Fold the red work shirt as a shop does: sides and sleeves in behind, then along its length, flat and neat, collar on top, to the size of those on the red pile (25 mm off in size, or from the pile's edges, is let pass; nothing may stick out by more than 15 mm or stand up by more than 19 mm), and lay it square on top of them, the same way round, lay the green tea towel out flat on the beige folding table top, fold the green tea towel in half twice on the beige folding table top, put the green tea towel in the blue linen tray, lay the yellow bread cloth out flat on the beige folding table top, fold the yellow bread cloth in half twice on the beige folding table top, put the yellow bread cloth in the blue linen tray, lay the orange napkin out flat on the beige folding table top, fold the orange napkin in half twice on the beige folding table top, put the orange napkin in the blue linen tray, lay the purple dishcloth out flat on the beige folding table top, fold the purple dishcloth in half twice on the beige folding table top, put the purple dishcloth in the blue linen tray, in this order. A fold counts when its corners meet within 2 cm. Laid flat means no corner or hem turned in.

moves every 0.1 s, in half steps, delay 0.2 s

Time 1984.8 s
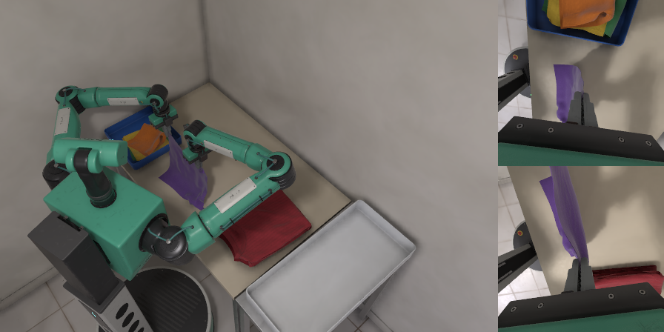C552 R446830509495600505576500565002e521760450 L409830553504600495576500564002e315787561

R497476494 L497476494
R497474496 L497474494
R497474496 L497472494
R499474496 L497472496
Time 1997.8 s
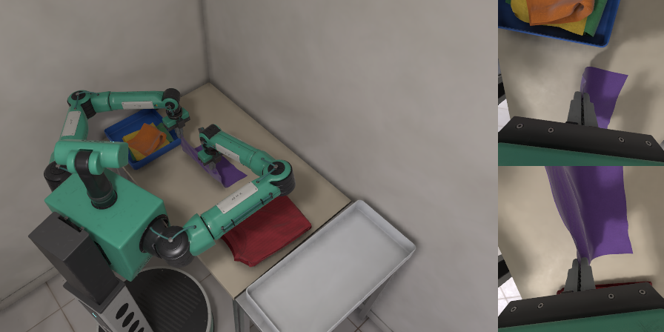C552 R457849523495600505576500565002e522774453 L419846564504600495577500564002e323795562

hold
hold
hold
hold
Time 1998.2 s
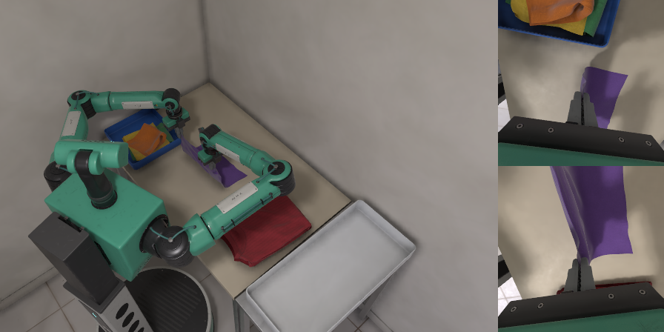C552 R458849523495600505576500565002e522774453 L419846564504600495577500564002e324795562

R497500496 L497500496
R495504495 L495504495
R491510491502500498500 L490510489
R488514487 L486516488502500498500
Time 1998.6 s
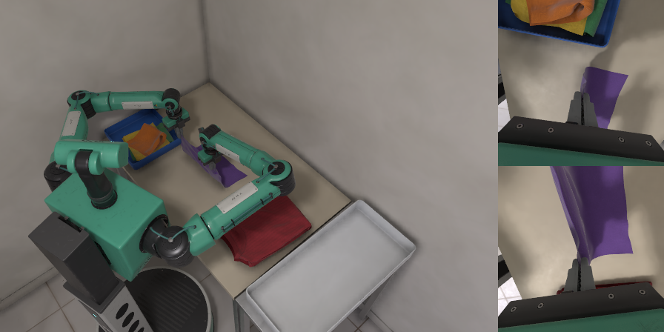C552 R457849522495600505576500565002e522774453 L419846564504600495577500564002e323795562

R486518486502500498500 L484520484
R484522484502500498500 L483524482502500498500
R483524482502500498500 L481524482504500497500
R483524482502500498500 L479524483
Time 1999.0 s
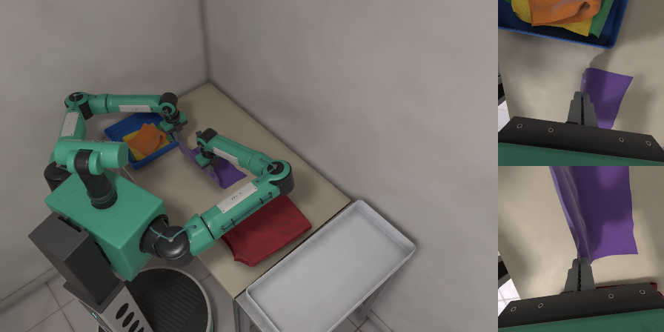C552 R454854520497600507576498565002e521775454 L416851561506600496577498564002e319797561

R481522482504500497500 L481524482502498498500
R482522484504500497500 L479526483501498496500
R484522484503500495500 L479524483503500495500
R483522482503500494500 L479524481503500495500
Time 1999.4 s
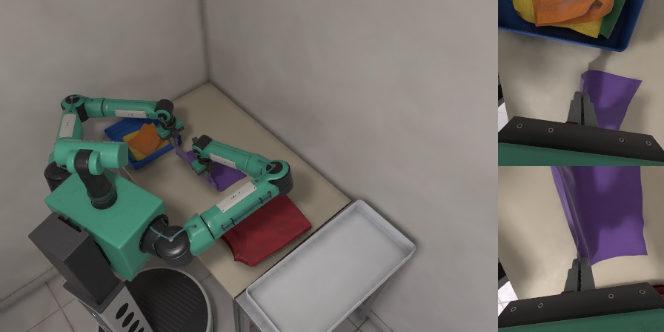C552 R451858517498600508576496564002e521777455 L412856559507600498576496564002e316799561

R483522482505500493500 L481524480505500495500
R482522484505500495500 L481524480505500493500
R484522484505500493500 L481524480505500493500
R483522482505500493500 L481524482505500493500
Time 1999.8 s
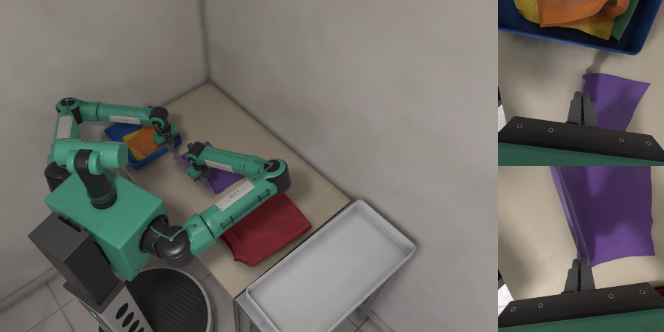C552 R448863514502599511576491564002e519778458 L408861555511599501576491564002e310802559

R483522482507500493500 L481526482507500493500
R484522484507500493500e486506518 L481526480507500493500
R484522484507500491500 L481524480507500491500
R484522484509500491500 L481524482509500489500
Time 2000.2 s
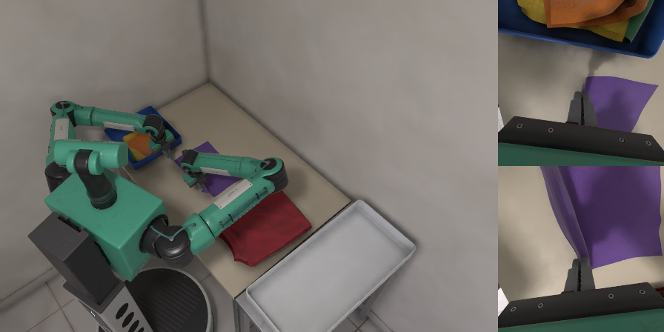C552 R444869511508598516576484564002e516781462 L403867551517598505576484563002e302805556

R482522484509500491500 L482526484509500489500
R484522484509500489500 L483524482509500489500
R484522484509500489500 L483524482511500488500
R486522486511500488500 L481526482511500488500
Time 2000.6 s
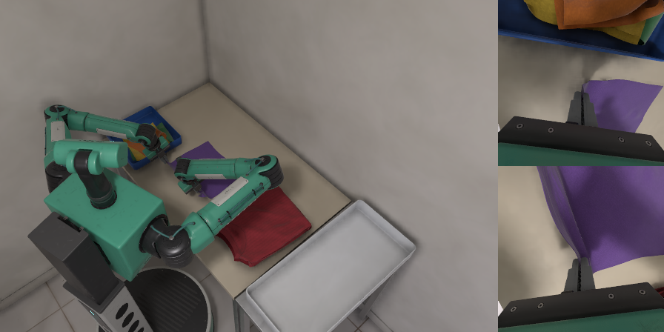C552 R440873508514597521574476562002e513782466 L400872548523597510574476562002e296807554

R488520487511500488500 L484524484509500491500
R490516487509500491500 L488518487509500491500
R495510491505500493500 L493512491507500493500
R497506494 L497508492
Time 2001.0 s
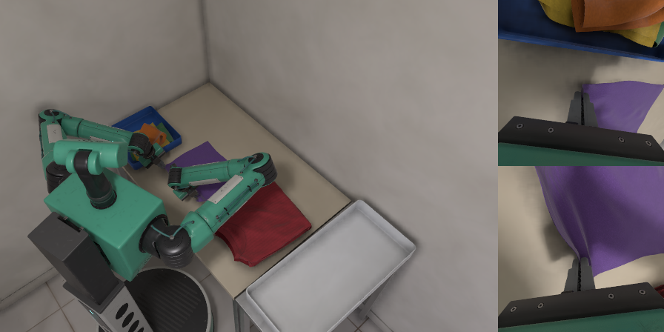C552 R437878506522593528572465560002e507787472 L396878545531593517572465560002e289810550

R499504496502500498500
L500500498
hold
hold
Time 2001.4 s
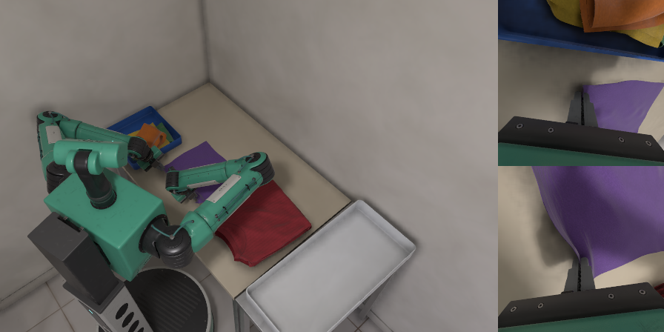C552 R437879505524592529571462560002e505788473 L396880545533593518571463560002e288811549

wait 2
R502498498 L502498498
R504498497
hold
L502498498
hold
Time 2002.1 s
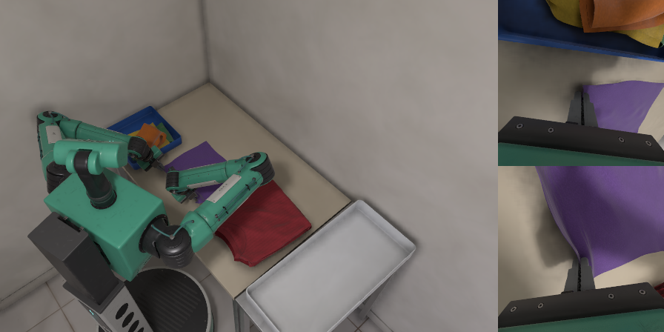C552 R437879505524592529571463560002e505788473 L396880545532593518571463560002e288811549

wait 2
R497500494 L500498498498500500500
R495502491 L499500496496500503500
R492502489 L499502496497500505500
R493502491 L501502496497500506500
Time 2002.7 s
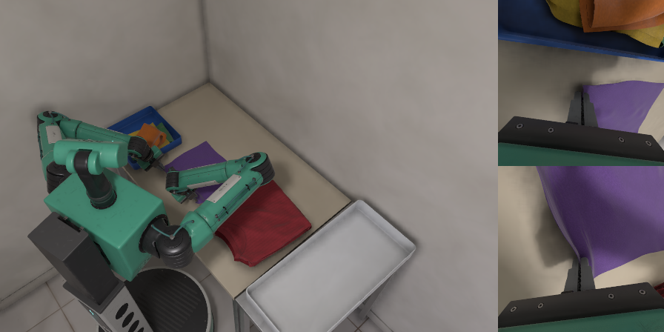C552 R437879505524592529571463560002e505788473 L396880545532593517571464560002e288811549

hold
R499500496
L500500498
hold
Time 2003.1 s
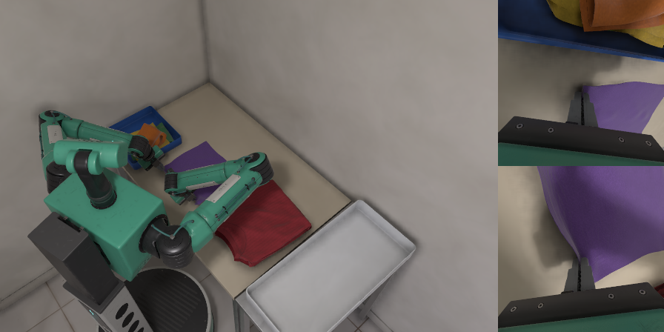C552 R436880503524592529571463560002e505789474 L396880545529594516573467561002e290811550

R502498498500500500514 L500500498500500500514
hold
R500498498
hold
hold
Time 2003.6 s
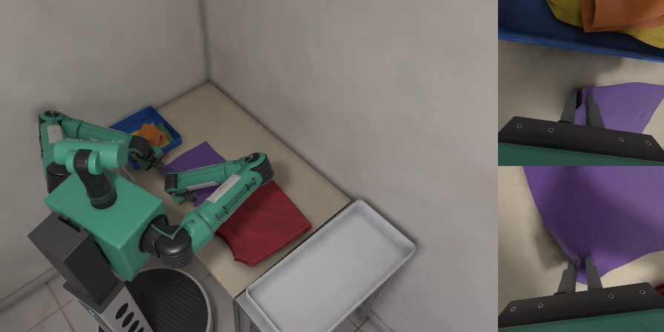C552 R436880503524593529571463560016e505789474 L396880545529594515573468561016e289811550

hold
R499500496500500502500 L499498496
R497500492498500502500e502496500 L497498494498500502500e500500502
R494500489497500505500 L493500491497500505500
R492500487497500505500 L490500489495500507500e507492505
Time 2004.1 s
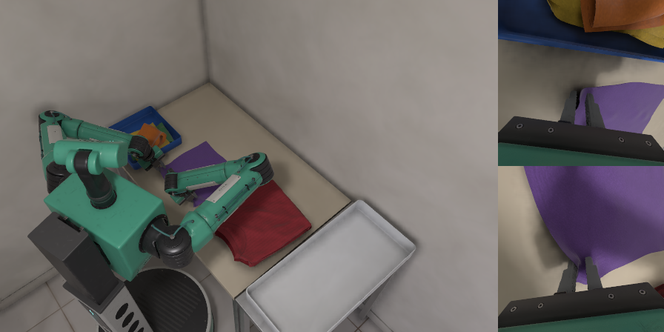C552 R435880503523593529571463560016e505789474 L395880544529594515573468561016e289811550

R490500483495500507500 L488500489493500509500
R489500479493500509500 L488498487491500511500
R489500477491500511500 L486498488490500514500
R489498479491500511500 L486498488488500514500
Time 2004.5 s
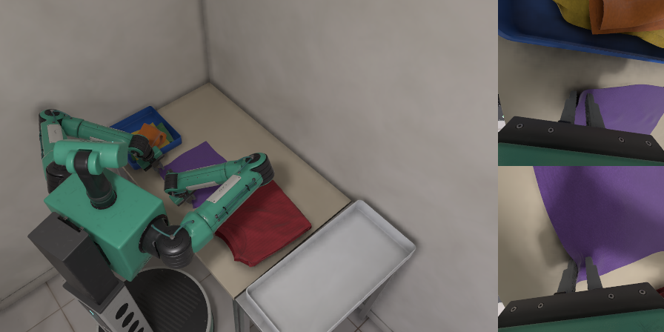C552 R433880501520595526573468561016e505789473 L393881543524596511574474562016e290810550

R489496481491500511500 L486496488488500514500
R491492481491500511500 L488492489490500514500
R493490481489500512500 L488488489490500514500
R496486482489500512500 L490484489489500512500
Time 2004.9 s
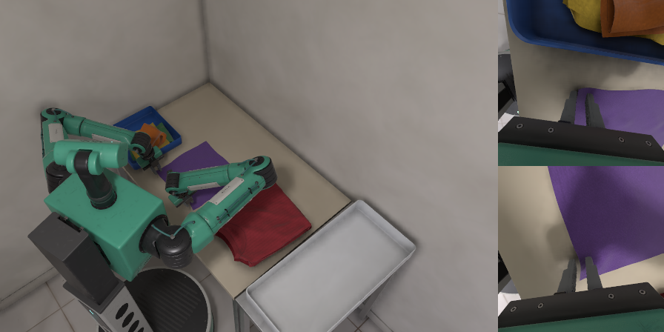C552 R431880497512597520575478563016e508790471 L390880540514599503576487564016e292809551

R496482486489500512500 L495482491491500511500
R496480488491500511504 L495478493493500509504
R499478492493500509500 L497478494
R499476494495500507503e511482488 L499478496498500502503
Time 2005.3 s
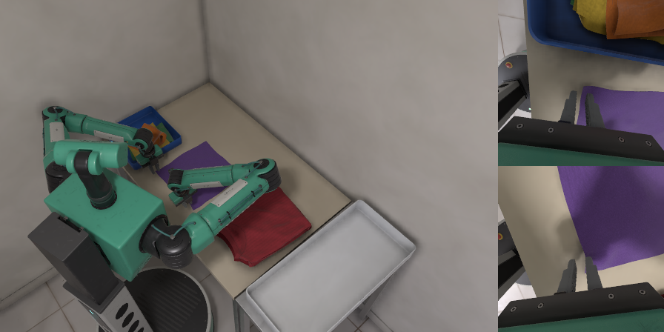C552 R430877494503599512576490564020e512789466 L388877539505600495577499564020e295807553

R499476496497500505500 L501476496
R501476496497500505503 L502476498500500500504
R502476498497500505500 L504476497
R502476498497500505503 L504476497
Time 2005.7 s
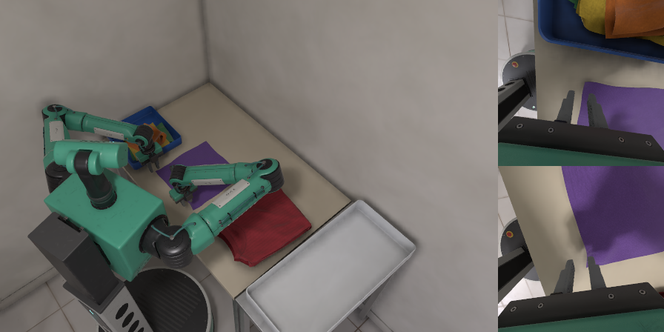C552 R430873493499600509576495564026e514786465 L388873539505600495577500564027e295806553

R502480498497500505500 L502478498
R502482498 L502480500500500502503
R502488498498500502500 L502486500
R502492498 L502492498
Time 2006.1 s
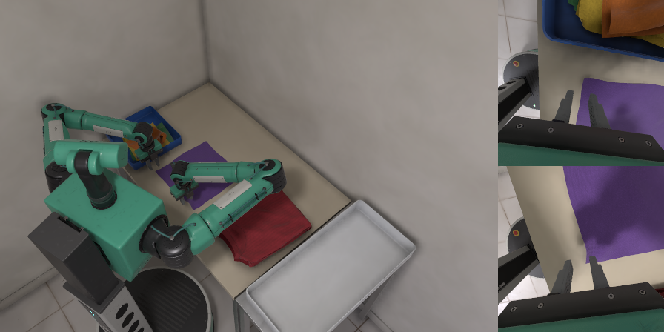C552 R430868493496600506577499564029e516784463 L389868539505600495577500564030e295804554

hold
hold
hold
R506498501500502500504 L504496501500498500500
R513496506498502500503 L511494509502496500505
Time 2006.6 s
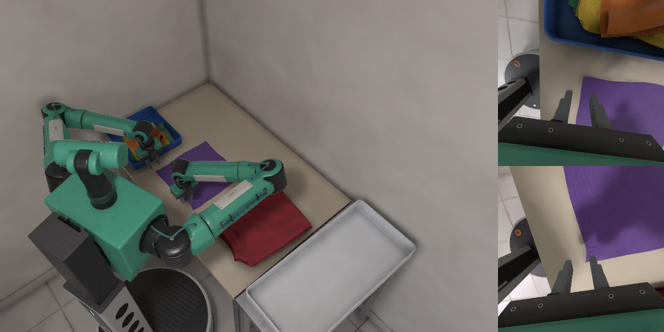C552 R430867493495600506576500564029e516783462 L389867539504600495577500564030e295803554

R524494515498504500500 L524492517502496500500
R535490523498506498500 L534492526502494502500e536494515
R547488532497510496500 L543490535503492504500
R555488535497510496504 L548488542505490503500
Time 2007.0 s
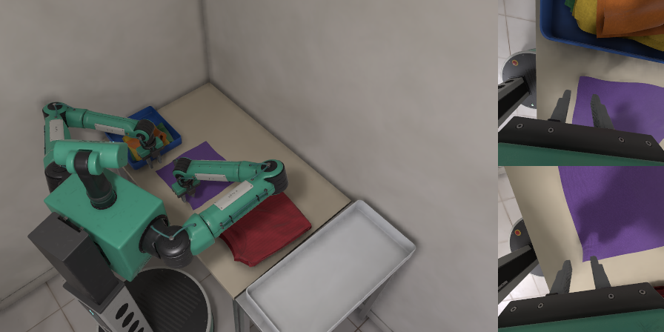C552 R434866496496600504578501563032e518783459 L392866542504600495575500566035e299803556

R558488539498512498500e515488478 L552486543505488503500
R558488539498510498500 L550486544504488501504
R558490539497510496500 L550488544504490501500
R558492539495510497504 L551490546503490504500
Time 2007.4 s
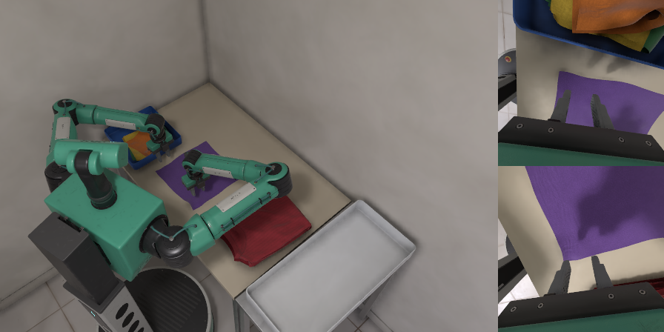C552 R445864504498600503583500556036e522780455 L402864551502600498570500572035e310802559

R558494541498512498500 L553494545503488504500
R556496539500514498500 L553498545502488502503
R556498539500514498500 L555500545502488500500
R554502541500514500503e502502498 L554502543502486500500
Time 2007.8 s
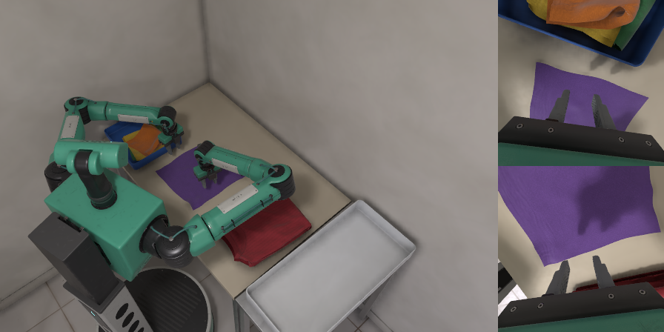C552 R457863513499600500587500550040e523780452 L413863561499600499564501577042e322802561

R556506543500514500500 L552504543502486500500
R556508541502514500500 L552506543502486498503
R556510539502514500500 L552508543502486498500
R554512539500514500500 L550512542502486500500
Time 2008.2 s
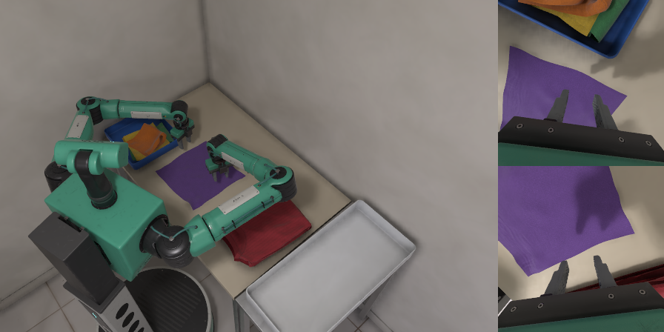C552 R468863520500600500591501542043e524780452 L423864569499600499557501582042e331803562

R552514539500512500500 L550514542502486500500
R550518540502512498505 L548518540502488500500
R543522535502510498500 L541522535502490500500
R534524526500508500497 L532524526502492500504
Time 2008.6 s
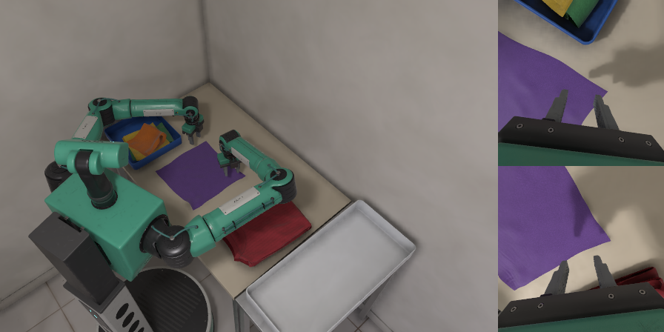C552 R480867530499600500595501532044e524784452 L435867580499600500547501588045e346805561

R521518517500506500500 L522518515
R512510511 L513510508500498498500
R505504503 L505502503500498498500
L500500500500498500504
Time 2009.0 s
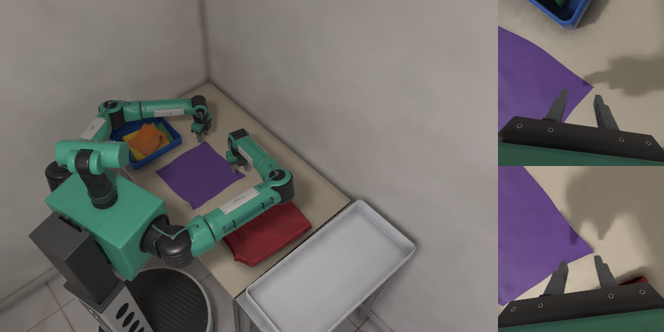C552 R487871536500600500597501526045e522787454 L442872585499600500543500590045e353807559

L500498498502500500497
hold
hold
hold
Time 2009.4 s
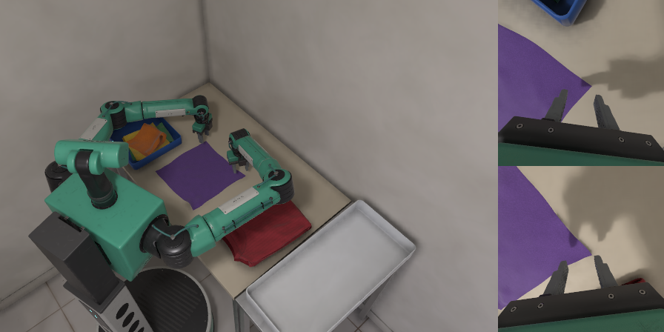C552 R487872536500600500597500526045e522788454 L442872585500600500542500591046e353807559

hold
hold
R498496498
L498498498
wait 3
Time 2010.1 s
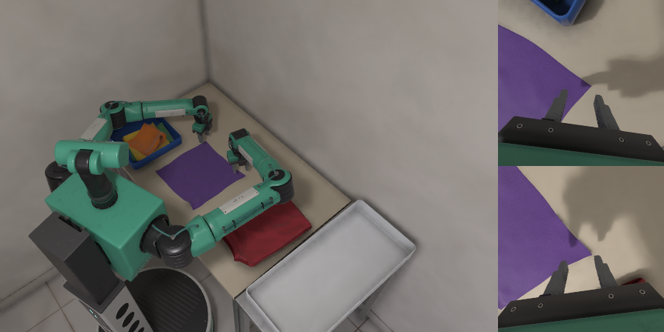C552 R487872536500600500597500526045e522787454 L442872585500600500542500591046e353807559

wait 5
R498504500 L500502498
R498510500 L500510498498500500500
R498520500500500502500 L500520498
R498526500 L502526500498500500500
R498530500500500502500 L502530500
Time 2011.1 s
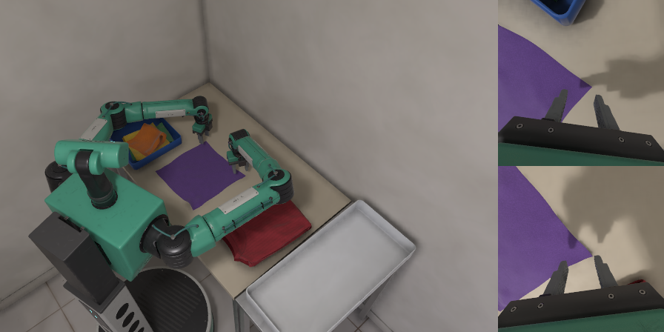C552 R487874536499600500597501526045e522789455 L442875585500600499542501591046e353808559

R498530502500500502500 L502530498498500500500
R498524500 L500522498
R498514498 L500512498
R498506498500500500500 L500506498
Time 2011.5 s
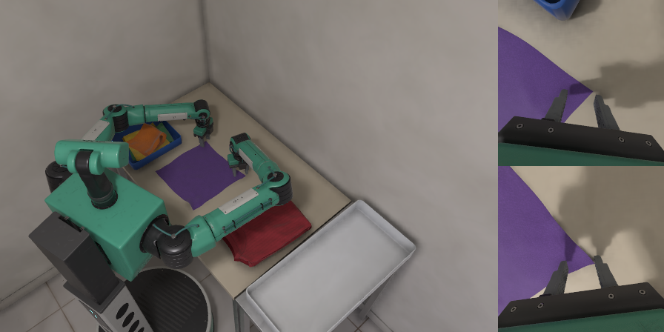C552 R487880537498600500597502526045e522792456 L443880585499600498542502591046e355810558

hold
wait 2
R500500498 L498500498
R500506498 L498506498
R500512498 L498510498
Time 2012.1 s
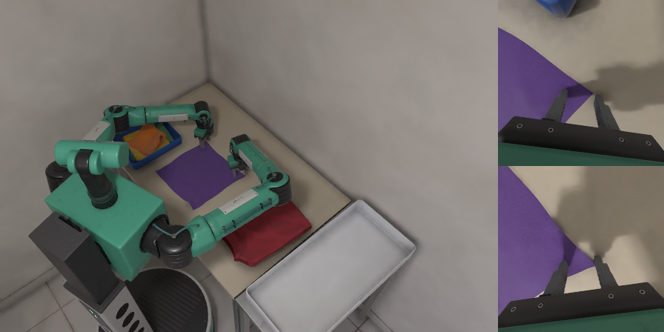C552 R487881537498600499597502526045e521794456 L443882586499600498542502591046e355811558

R498514498 L500512498
R498512498 L500512498
R500514498 L498516498
hold
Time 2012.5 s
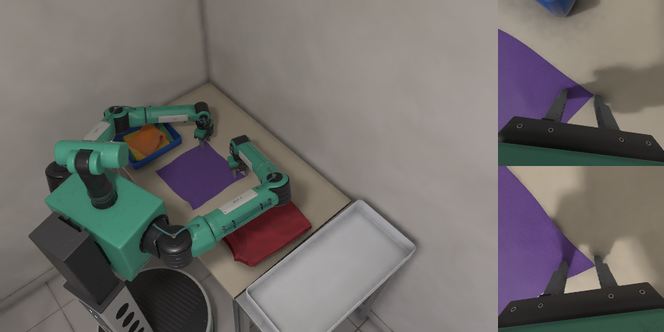C552 R487883537498600500597502526045e521794456 L443883585499600498542502591046e356812558

hold
R498516498
hold
R499514496
hold
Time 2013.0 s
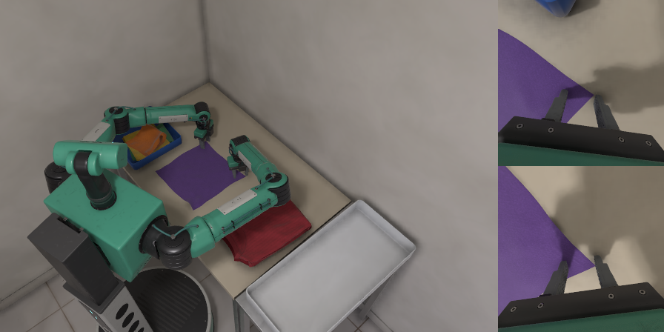C552 R487883537499600500597501526045e521795457 L443883585499600498542502591046e356812557

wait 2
R498510498
R498508498499500504500
R500506498
R504504499499500504500
R506504501
R506504501
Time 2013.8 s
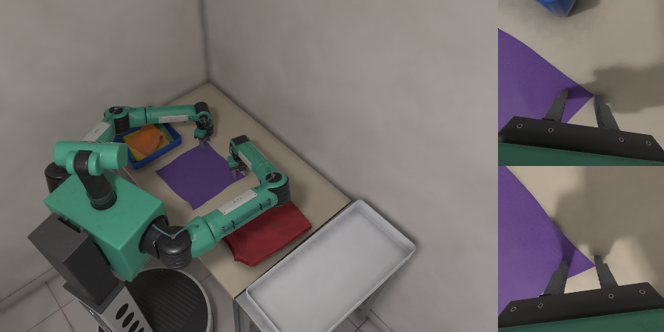C552 R487883537498600499597502526045e521795457 L443883585499600498542502591046e356812558

R504506499500500502500
R504508499
hold
hold
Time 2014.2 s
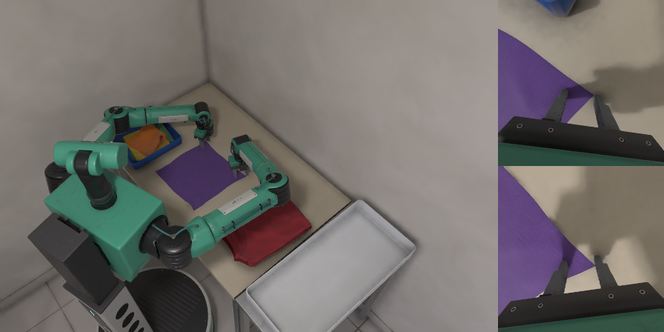C552 R488883537497600499597503526045e521795457 L443883585499600498542502591046e356812558

hold
R502510500
R502512500
hold
R502514498
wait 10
R502510498
R502506498
R502504498
R502502498
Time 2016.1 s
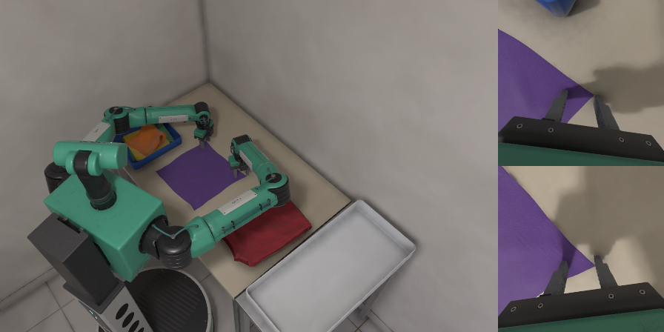C552 R488883537497600499597503526045e521795457 L443883585499600498542502591046e356812557

hold
R500500500
hold
hold
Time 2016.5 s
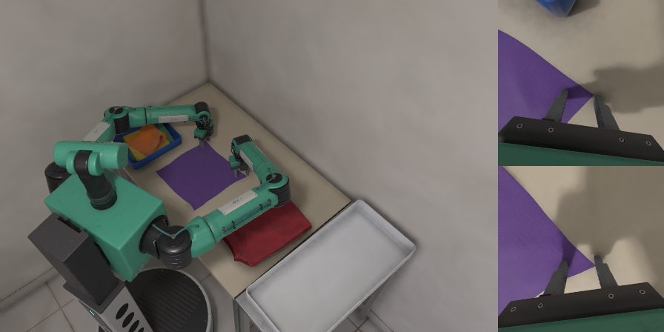C552 R488883537497600499597503526045e521795456 L443883585499600498542502591046e356812558

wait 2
R500498500
R500494498
R500488498
R500486500502500498500 L500514498500500500500
R500488500
R498490500
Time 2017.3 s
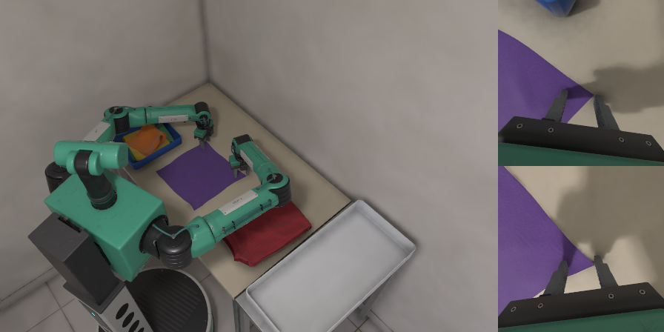C552 R488881537497600499597503526045e521794456 L443883585499600498542502591046e356812558

hold
hold
hold
hold
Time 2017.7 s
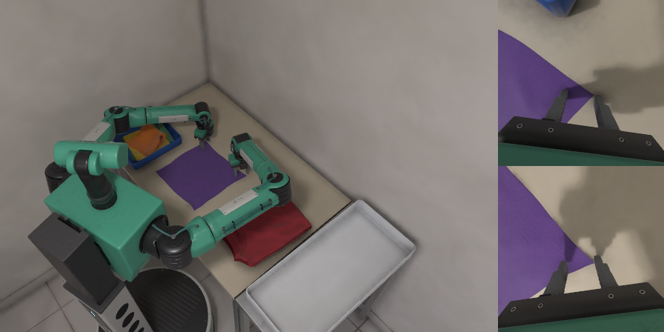C552 R488879537498600500597502526045e521793456 L443883585499600498542502591046e356812558

hold
R502502500
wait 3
R502500502500500500503
R505502503500500500504
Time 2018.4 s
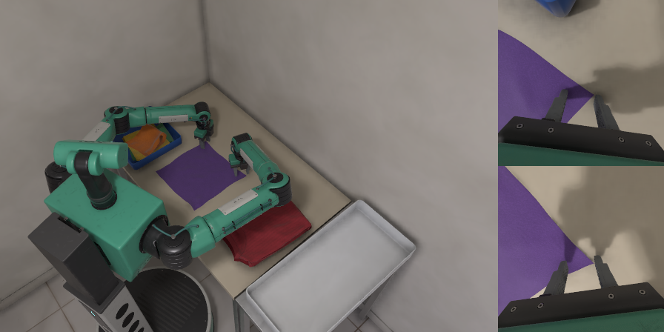C552 R488880537498600500597502526045e521793456 L443883585499600498542502591046e356812558

R505504503
R502508502
R500508502
R500508500
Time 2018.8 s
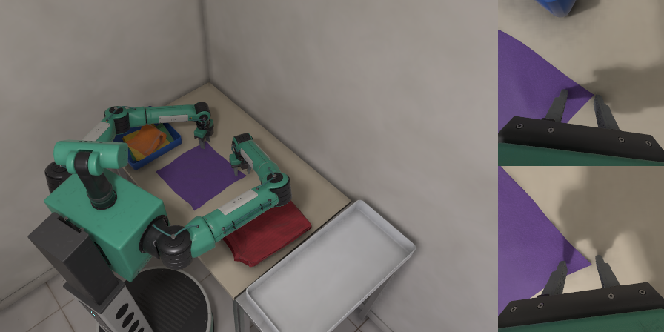C552 R489881538498600500597502526049e521794456 L443883585499600498542502591046e356812558

hold
hold
hold
R500502500
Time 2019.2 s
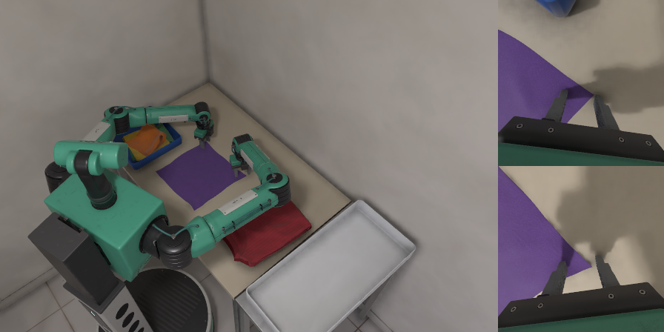C552 R489882538498600500597502526049e521795456 L443883585499600498542502591046e356812558

R500508500
R500514500
R500514500
R500516500
L500516498
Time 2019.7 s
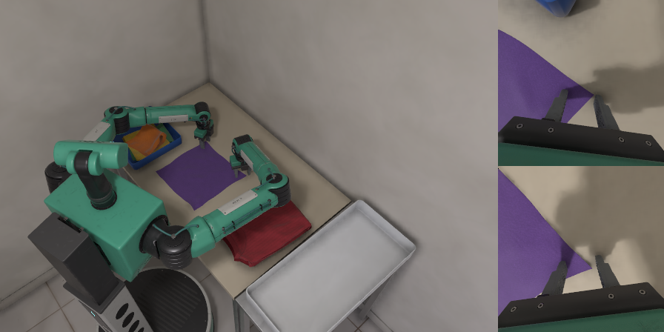C552 R489883538498600500597502526049e521795456 L443883585499600498542502591046e356812558

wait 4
R500514500
hold
hold
hold
R498514500500498500496 L498516498500500500497
R496514499 L497516496
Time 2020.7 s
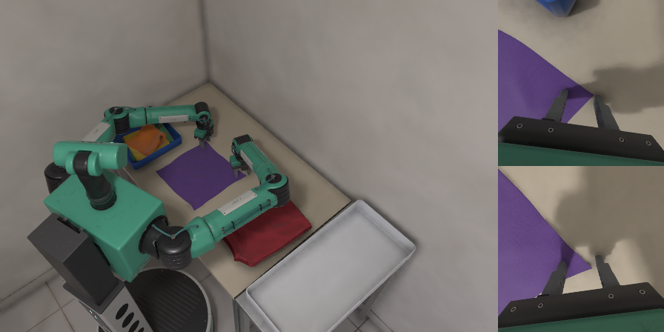C552 R489883538498600500597502526049e521796457 L443883585499600498542502591046e357812557

R495514497500500498495 L497516494500500500493
R494514497502500498500 L497516492
R494514497502500500496 L495514493498500500496
R493514495500500500500 L495516493
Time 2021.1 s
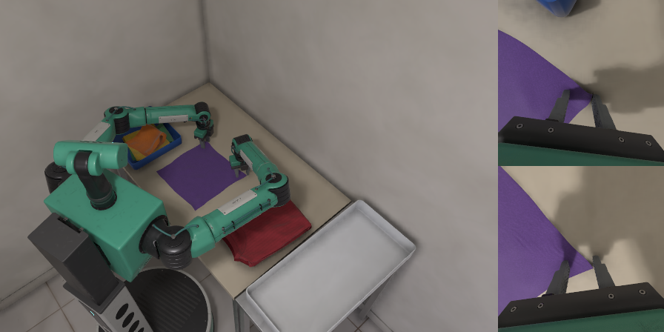C552 R489883538499600500596501526040e520795457 L443883585499600498542502591039e356812558

R493514495500500500496 L495516493500500500496
R491514495 L495516491
R493514495500500500496 L495516493498498500497
R493514495 L495514493
